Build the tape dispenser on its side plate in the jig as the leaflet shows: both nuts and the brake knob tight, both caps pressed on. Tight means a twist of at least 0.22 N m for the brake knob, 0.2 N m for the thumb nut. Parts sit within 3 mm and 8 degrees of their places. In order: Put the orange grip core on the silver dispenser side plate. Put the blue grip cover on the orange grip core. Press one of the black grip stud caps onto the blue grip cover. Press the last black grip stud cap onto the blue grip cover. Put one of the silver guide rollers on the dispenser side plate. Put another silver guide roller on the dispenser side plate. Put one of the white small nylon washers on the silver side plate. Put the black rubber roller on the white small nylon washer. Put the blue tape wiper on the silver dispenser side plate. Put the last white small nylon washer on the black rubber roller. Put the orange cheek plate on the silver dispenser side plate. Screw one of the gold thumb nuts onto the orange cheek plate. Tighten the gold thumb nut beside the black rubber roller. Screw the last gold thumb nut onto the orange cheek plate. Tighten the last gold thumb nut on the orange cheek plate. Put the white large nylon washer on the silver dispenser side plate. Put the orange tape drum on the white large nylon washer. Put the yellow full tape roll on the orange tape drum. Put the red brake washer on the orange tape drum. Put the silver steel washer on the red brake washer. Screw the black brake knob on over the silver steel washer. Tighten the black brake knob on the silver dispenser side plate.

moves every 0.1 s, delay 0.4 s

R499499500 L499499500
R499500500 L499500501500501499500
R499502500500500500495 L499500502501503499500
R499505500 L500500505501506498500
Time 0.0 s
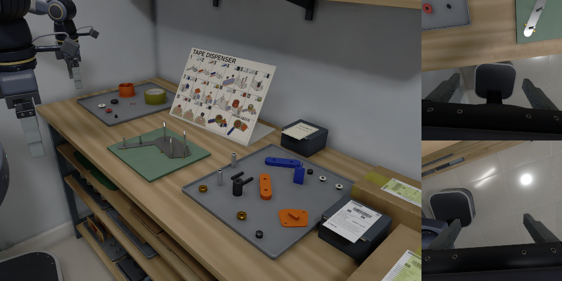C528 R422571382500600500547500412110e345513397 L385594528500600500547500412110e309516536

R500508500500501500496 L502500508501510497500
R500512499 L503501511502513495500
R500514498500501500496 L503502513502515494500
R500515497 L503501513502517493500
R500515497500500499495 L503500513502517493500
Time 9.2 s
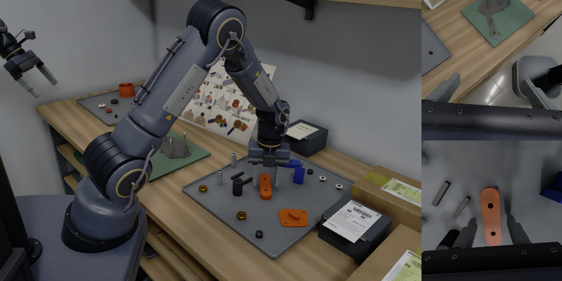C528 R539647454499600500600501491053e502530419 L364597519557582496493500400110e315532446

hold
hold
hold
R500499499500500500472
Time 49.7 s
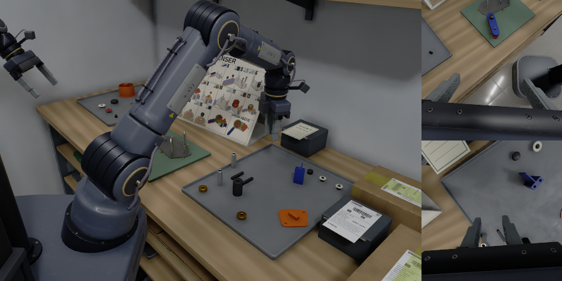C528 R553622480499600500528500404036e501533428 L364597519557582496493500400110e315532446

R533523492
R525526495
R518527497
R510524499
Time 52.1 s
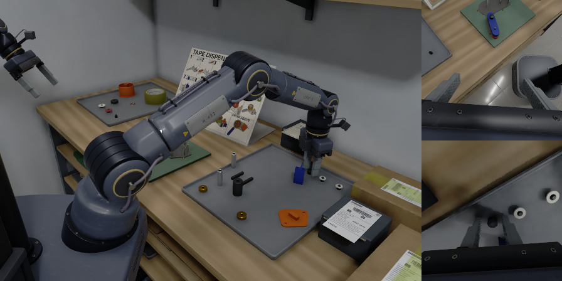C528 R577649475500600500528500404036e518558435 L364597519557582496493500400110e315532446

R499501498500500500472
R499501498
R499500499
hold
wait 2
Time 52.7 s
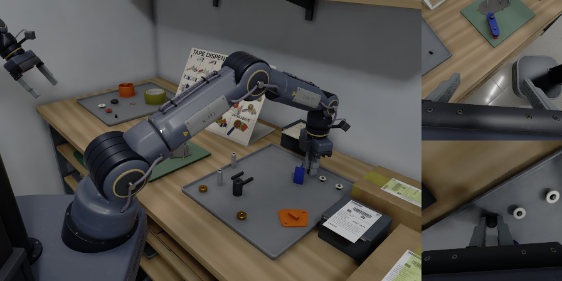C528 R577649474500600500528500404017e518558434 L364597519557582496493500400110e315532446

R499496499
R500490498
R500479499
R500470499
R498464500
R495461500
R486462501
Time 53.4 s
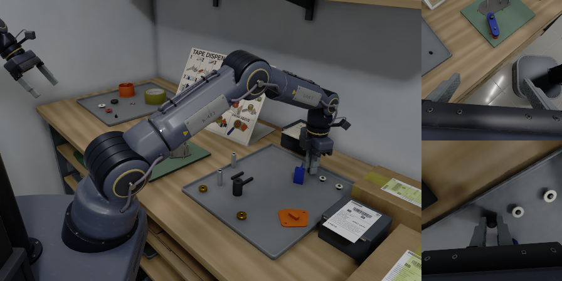C528 R578646474499600500528500404017e517556434 L364597519557582496493500400110e315532446

R477464503
R468471506
R461477508e480472491
R455484509
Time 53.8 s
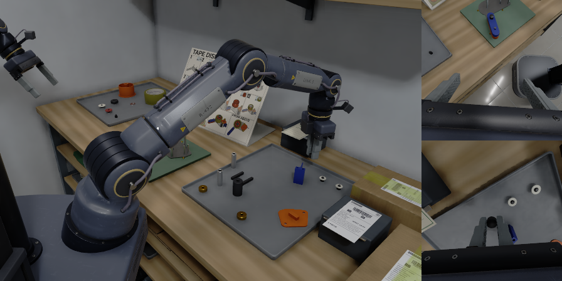C528 R575630475500600500528500404017e513548432 L364597519557582496493500400110e315532446

R452490510
R451496513
R452499515
R451500513
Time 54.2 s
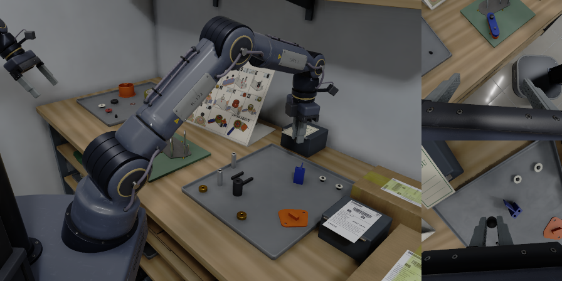C528 R560621478500600500528500404017e505536428 L364597519557582496493500400110e315532446

R451499510
R451498510
R451499511
R452500511
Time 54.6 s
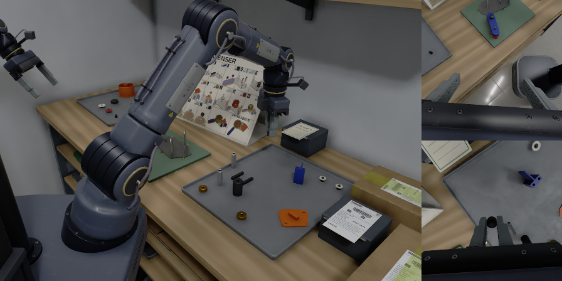C528 R540620484500600500528500404017e497529427 L364597519557582496493500400110e315532446

R450500511
R449499511
R450498510
R451499510
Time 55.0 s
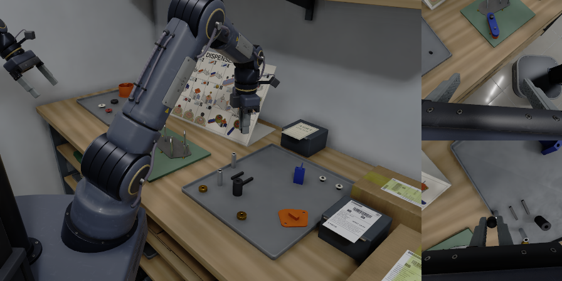C528 R520620489500600500528500404017e491525426 L364597519557582496493500400110e315532446

R451500510
R451502510
R453502511
R451500512e490502512
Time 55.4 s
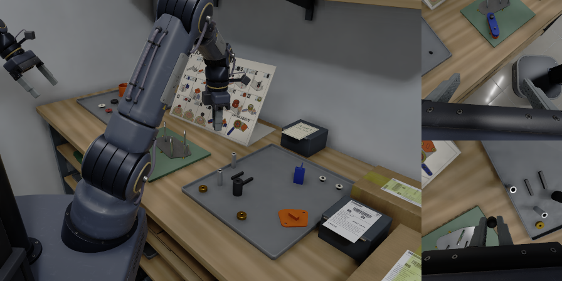C528 R496620495500600500528500404017e485522427 L363597519557582496493500400110e315532446

R452497512
R452496512
R451497511
R449498510
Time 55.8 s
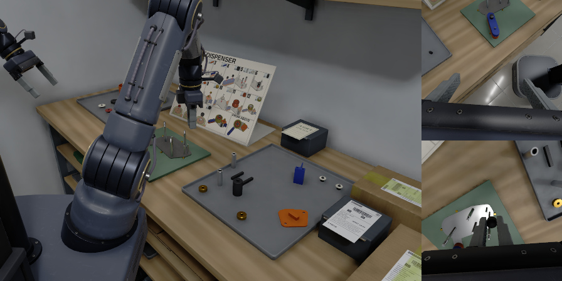C528 R476621500500600500528500404017e480522432 L363597519557582496493500400110e315532446

R449498510
R449499510
R451500510
R452501511
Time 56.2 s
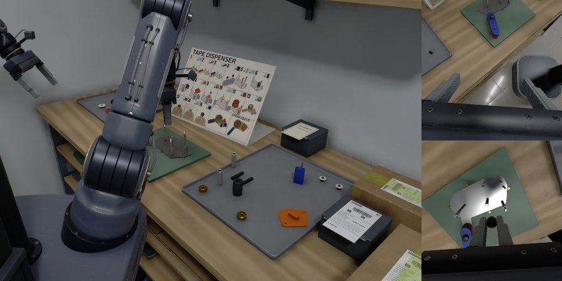C528 R458620505500600500528500404017e474523438 L363597519557582496493500400110e315532446

R455502512
R461504510
R469506507
R481509504
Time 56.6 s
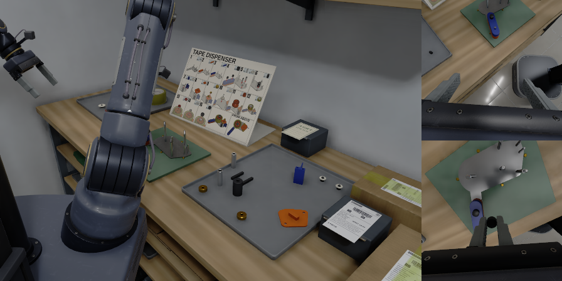C528 R435620510500600500528500404017e464525445 L363597519557582496493500400110e315532446

R491513502
R497515501
R499517500
R500515499
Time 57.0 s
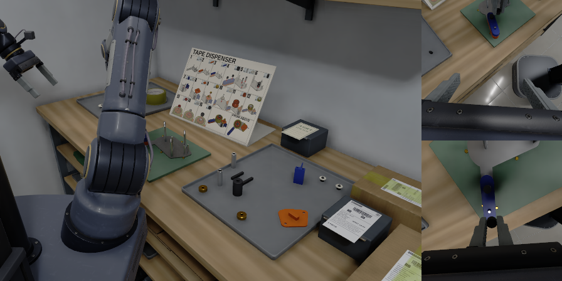C528 R424623513500600500528500404017e456529451 L363597519557582496493500400110e315532446

R501511499e502506506
R502507499
R502505498
hold
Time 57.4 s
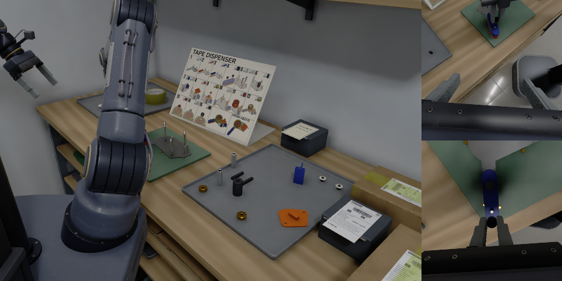C528 R423629514500600500528500404017e455531454 L363597519557582496493500400110e315532446

hold
hold
hold
hold
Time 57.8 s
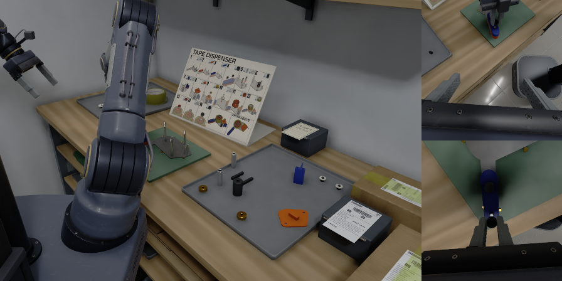C528 R424632513500600500528500404017e456532455 L363597519557582496493500400110e315532446

R501500499
hold
hold
R501499499
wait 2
R500500499
R500502499
R500504499
R501506499
R501506499
R501505499
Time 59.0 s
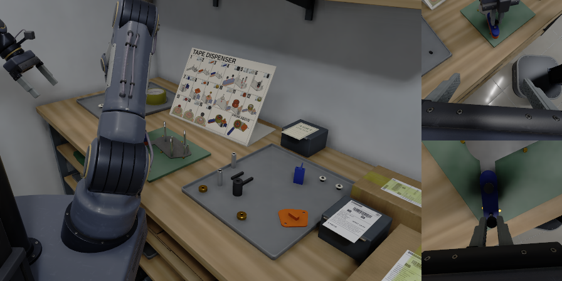C528 R424632513500600500528500404017e456532455 L363597519557582496493500400110e315532446

R500504499
R501504499
R501504498
R500503498
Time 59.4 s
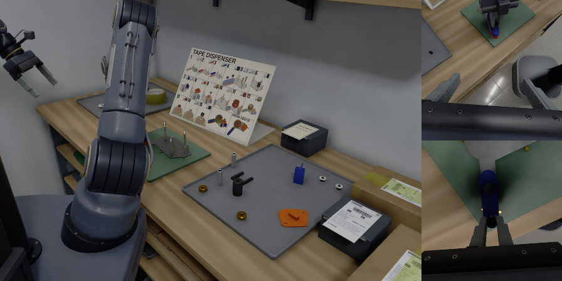C528 R424635513500600500528500404017e455533456 L363597519557582496493500400110e315532446

R500502499
R500502499
R501503499
R501503499
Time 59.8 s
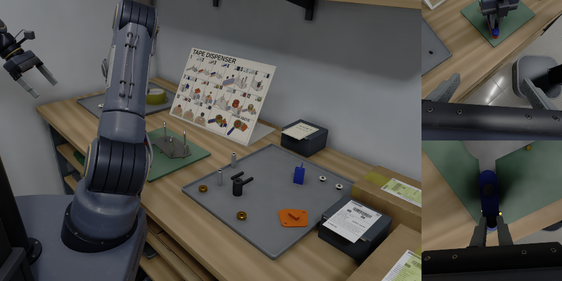C528 R424637513500600500528500404017e455534456 L363597519557582496493500400110e315532446

R501505499
R501504499
R501503499
R501504499
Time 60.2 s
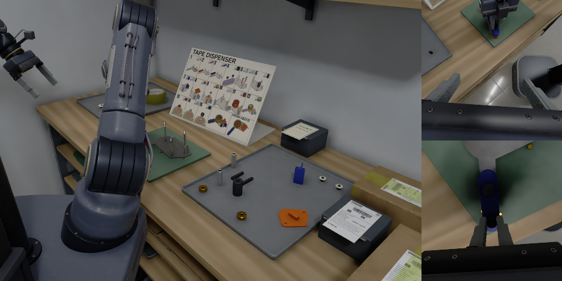C528 R424638513500600500528500404017e455534457 L363597519557582496493500400110e315532446

R501505499
R501506499
R501506499
R501507499
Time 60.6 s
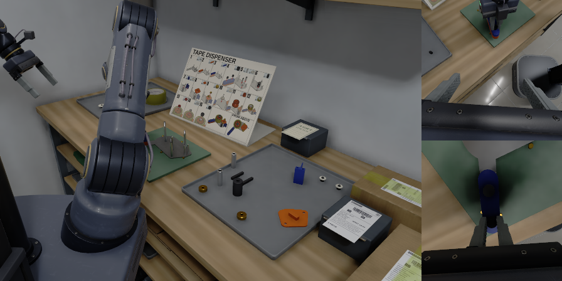C528 R424639513500600500528500404017e455534457 L363597519557582496493500400110e315532446

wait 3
R502505499
R502503499
R502501499
R501500499
R501498499
R501497499
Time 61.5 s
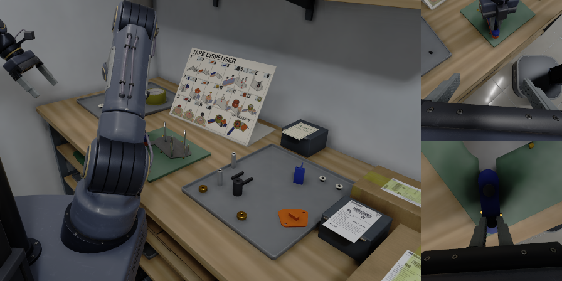C528 R424639513499600500528500404017e455535457 L363597519557582496493500400110e315532446

hold
hold
hold
R501500499
R501501500500500500517
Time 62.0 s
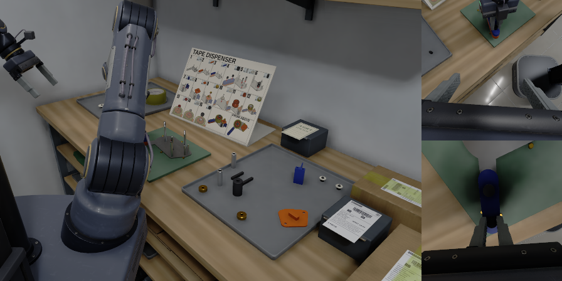C528 R424638513499600500528500404017e455534457 L363597519557582496493500400110e315532446

hold
hold
hold
hold
hold
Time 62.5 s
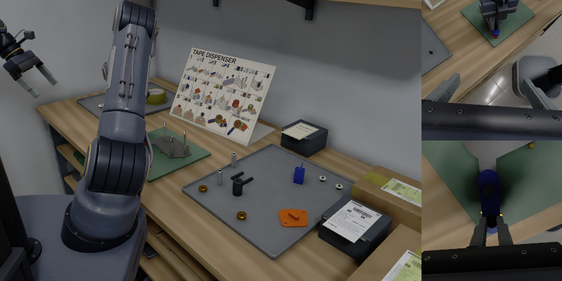C528 R424639514499600500528500404017e455535457 L363597519557582496493500400110e315532446

hold
hold
R500496499
R501490498
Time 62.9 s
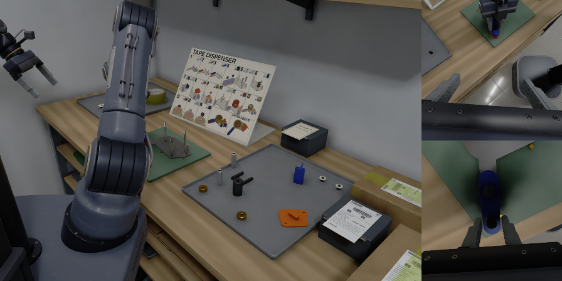C528 R424639514500600500528500404034e455535457 L363597519557582496493500400110e315532446

R502481499
R505474498500499500500
R511471497500496500500
R518471494500492500500
R528476490500488500500
R535482486500486500500
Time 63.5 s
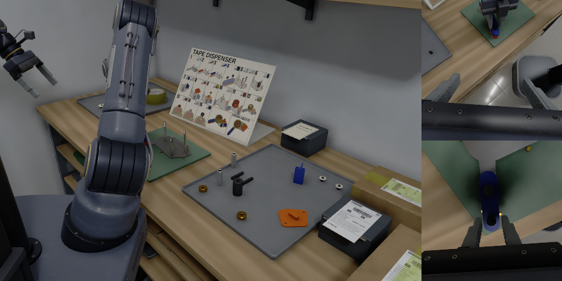C528 R425634514500600500528500404034e456532454 L363597519557582496493500400110e315532446

R542487483500485500500
R544493482500485500500
R546497482500485499500
R547499483500486499500
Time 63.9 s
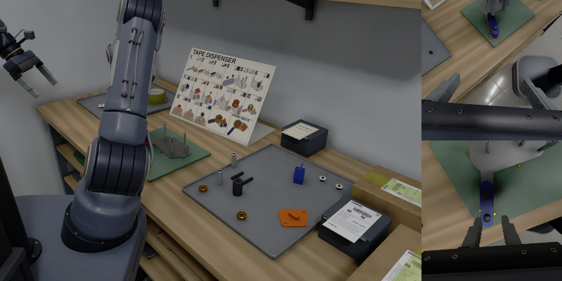C528 R433623511500600500540500409034e464526446 L363597519557582496493500400110e315532446

R547500484500486500500
R547501484500486500500
R545501485499486500500
R545501485499486499500e519501486
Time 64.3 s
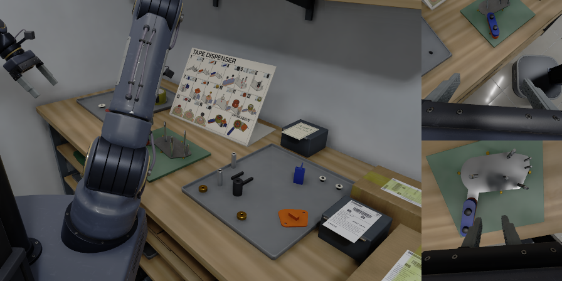C528 R451620503500600500559500420034e474523437 L363597519557582496493500400110e315532446

R547501486500485499500
R548501487500485500500
R547498487500485500500
R544497487500486500500
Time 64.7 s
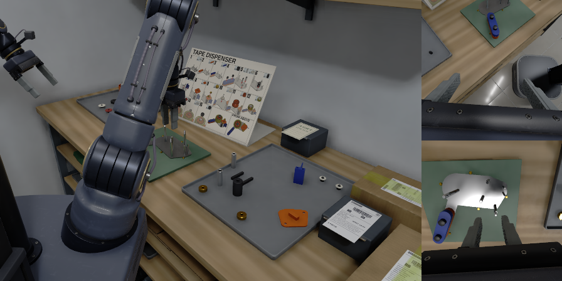C528 R471621497499600500574500433034e482522430 L363597519557582496493500400110e315532446

R546497486500486500500
R546500485500486500500
R543506485500488499500
R539512486500491499500
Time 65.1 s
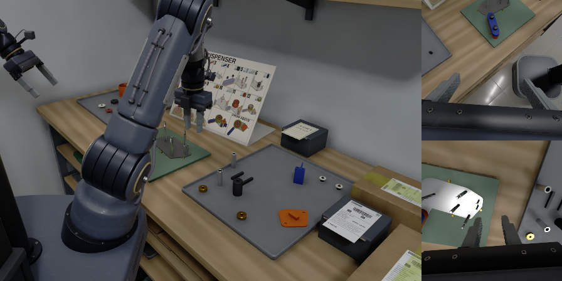C528 R493621491499600500588500453034e488522423 L363597519557582496493500400110e315532446

R532518488500494500500
R524522491500497500500
R514523494
R507520497
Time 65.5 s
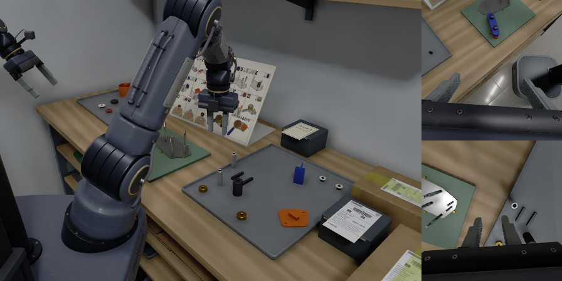C528 R508622486500600500594500467034e492523421 L364597519557582496493500400110e315532446

R503519497
R502519498
R500517499
R499513499
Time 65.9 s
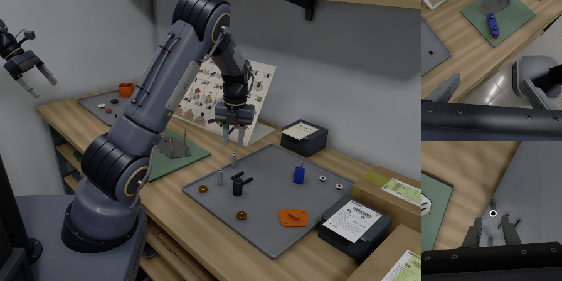C528 R517632483499600500596501471034e496527424 L364597519557582496493500400110e315532446

R499509499
R500506500
hold
hold
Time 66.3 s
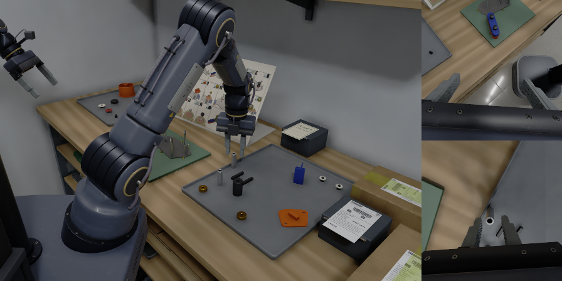C528 R518640482500600500596500471034e497529427 L364597519557582496493500400110e315532446

hold
hold
hold
R499499499
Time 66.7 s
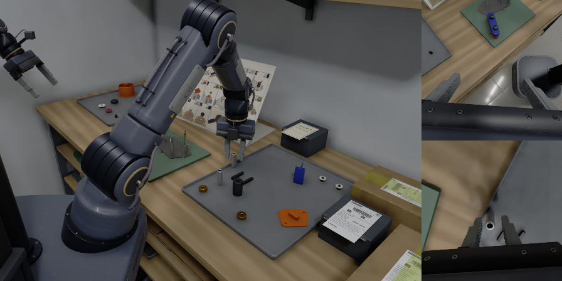C528 R518641483500600500596500471034e498530428 L364597519557582496493500400110e315532446

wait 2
R499500499
hold
R499499499500499500492
R499499500
R498500500
R498500500
R499499499500500500475
R499499499
hold
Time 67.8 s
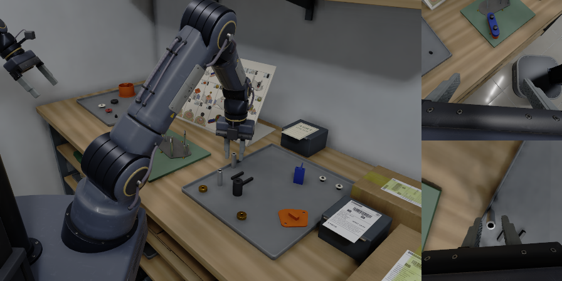C528 R517641483500600500596500472032e498530428 L364597519557582496493500400110e315532446

hold
hold
R500495500
R501491500
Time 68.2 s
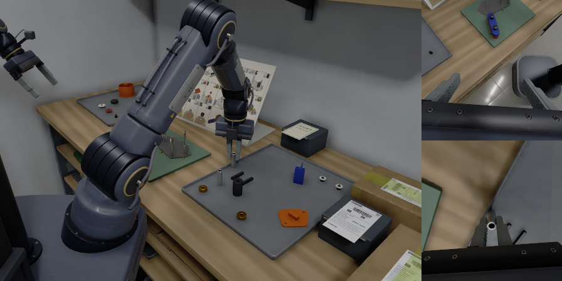C528 R517641483500600499596500472015e498530428 L364597519557582496493500400110e315532446

R500483499
R499476499
R496470501
R493467504
R487466508
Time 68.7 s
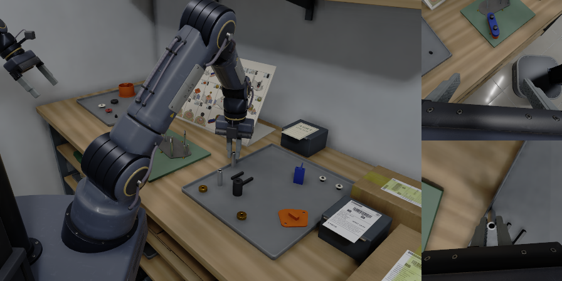C528 R517638483500600500596500472015e497529426 L364597519557582496493500400110e315532446

R481467513
R474469516
R469473517
R465478519
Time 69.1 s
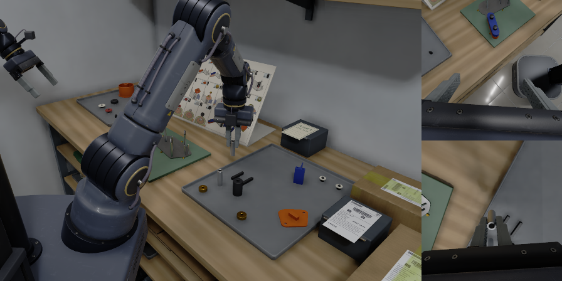C528 R515627484500600500596500472015e493525422 L364597519557582496493500400110e315532446

R462483522
R460489523
R462493523
R463495525
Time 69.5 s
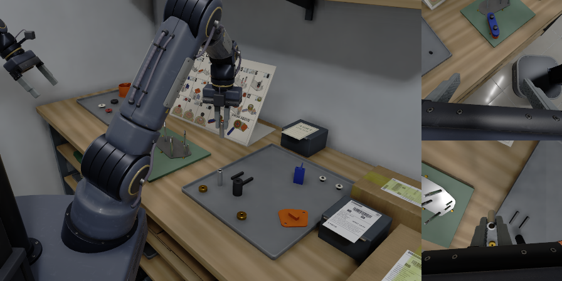C528 R502614492500600500596500472015e489522422 L364597519557582496493500400110e315532446

R465497525
R471501521501500500500
R479504514
R488507507e500506511
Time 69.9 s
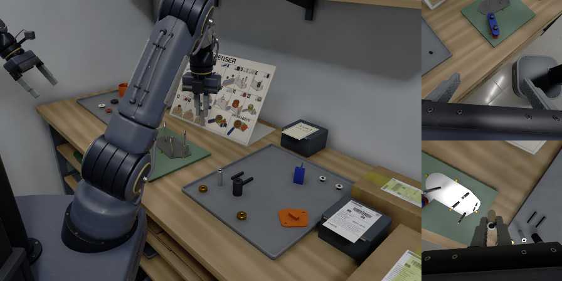C528 R487610503500600499596500472015e486524430 L363597519557582496493500400110e315532446

R495510502
R499511500
R499510499
R500507499
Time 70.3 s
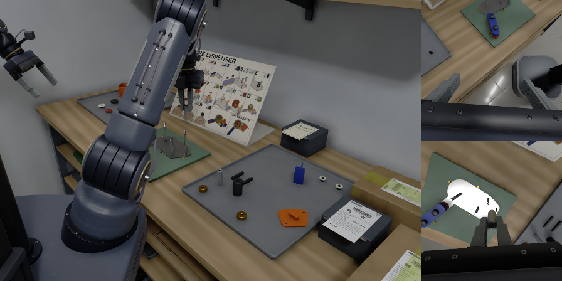C528 R477612510500600500596500472015e483526436 L363597519557582496493500400110e315532446

R501504499
hold
hold
hold
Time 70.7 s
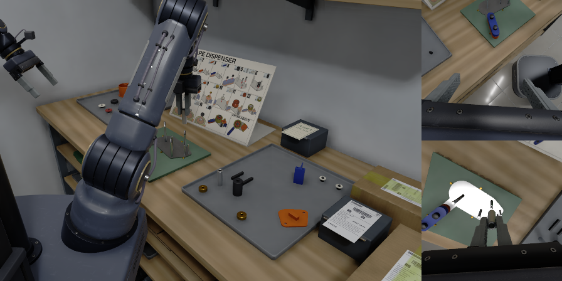C528 R477616510500600500596500472015e484527438 L363597519557582496493500400110e315532446

R500501499
R500504499
R500506498
R499508499
R499508499
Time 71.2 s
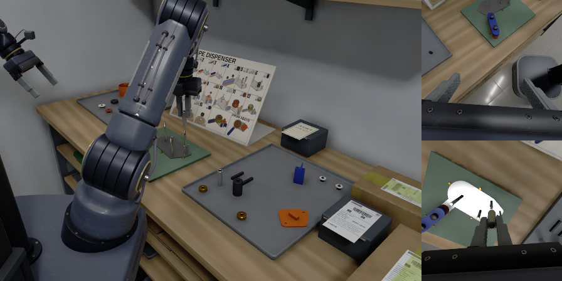C528 R477617510500600500596500472015e484527438 L363597519557582496493500400110e315532446

R499508499
R500506498
R500506498
R500506499
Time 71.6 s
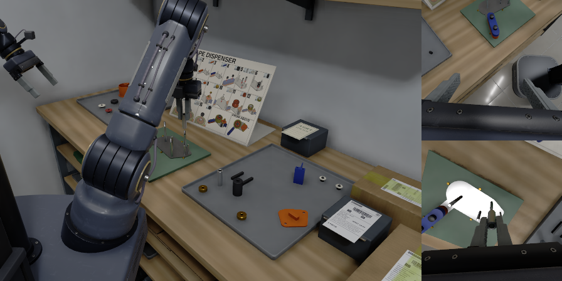C528 R477621510500600500596500472015e484528439 L363597519557582496493500400110e315532446

R500506499
R500505499
R500506499
R501506499
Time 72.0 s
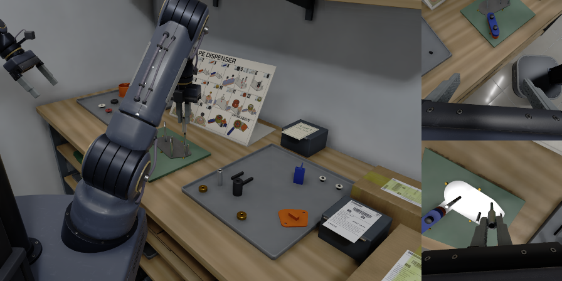C528 R477623510500600500596500472015e484529440 L363597519557582496493500400110e315532446

R501507500
R501511500
R501514499
R500511499
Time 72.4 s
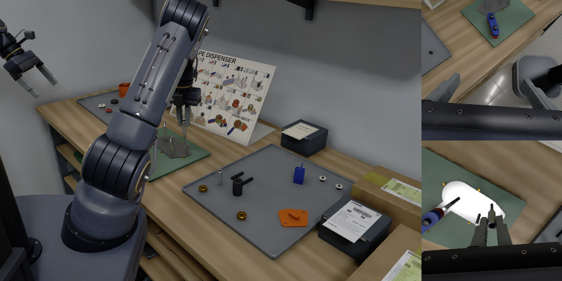C528 R477625510500600500596500472015e485530441 L363597519557582496493500400110e315532446

R500511499
R499511499
R499511499
R500510499
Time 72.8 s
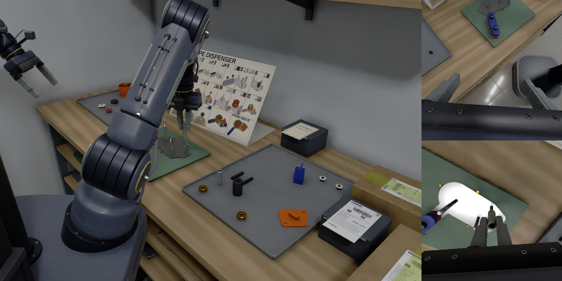C528 R477630510500600500596500472015e485531443 L363597519557582496493500400110e315532446

R500510499
R500508499
R500507499
hold
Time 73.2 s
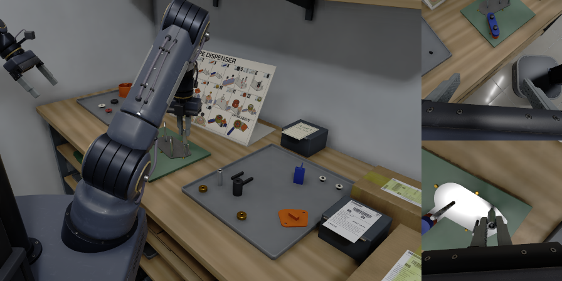C528 R477636510500600500596500472015e485533445 L363597519557582496493500400110e315532446

hold
hold
R500499499500500500518
hold
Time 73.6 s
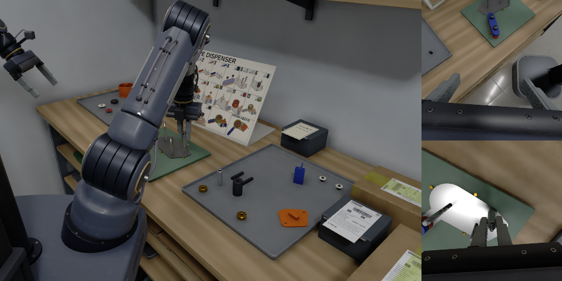C528 R477638510500600500596500472015e485534446 L363597519557582496493500400110e315532446

hold
hold
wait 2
R500497499
R500494499
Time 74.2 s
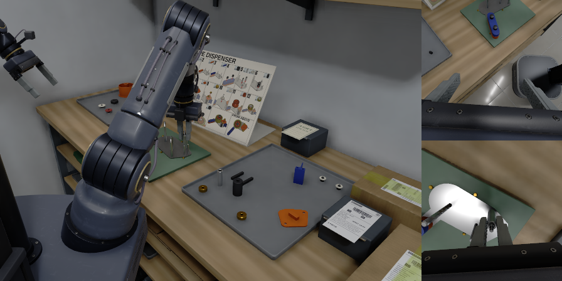C528 R477638510500600500596500472033e485534446 L363597519557582496493500400110e315532446

R501488499
R502482498
R504477494
R506475487
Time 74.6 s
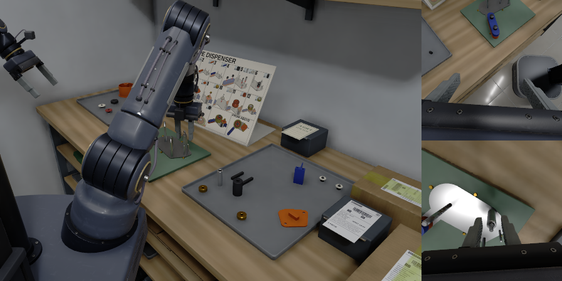C528 R477637510500600500596500472033e485534446 L363597519557582496493500400110e315532446

R511478478
R516484470
R521490464
R523496460
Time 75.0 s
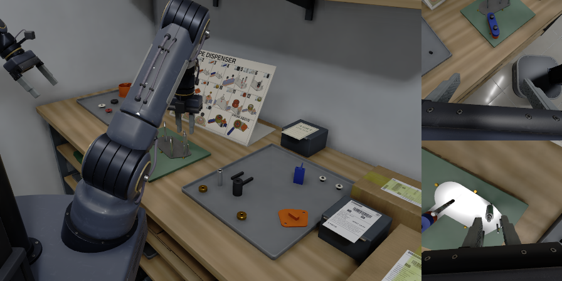C528 R478629508500600500596500472033e485530440 L363597519557582496493500400110e315532446

R524500459
R523500457
R523499458
R523500459
